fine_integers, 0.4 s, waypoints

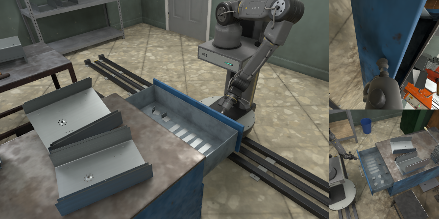R 387 231 119, 74 1 -67, 62 37 69, 40. Camera 1137 733 843, -51 -62 -60, -75 66 -4
38676,23134,11923,13334,19823,6084,4000

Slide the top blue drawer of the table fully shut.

48806,23208,11979,13048,19431,6329,4000
